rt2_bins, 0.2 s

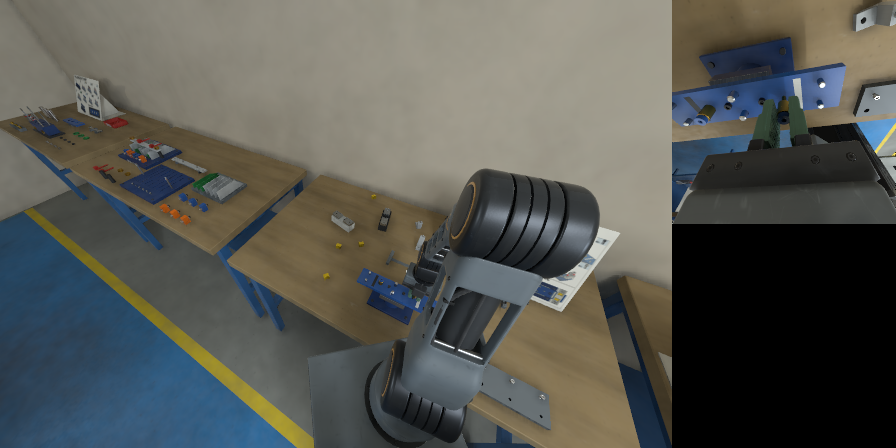R 300 -148 117, 1 0 -100, -63 -78 0, 15. Base. Head -10 46. Camera 19 153 763, 68 -12 -72, -17 -98 0

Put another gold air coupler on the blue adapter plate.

0 129 128 123 128 128 129 255 128 128 128 128 128
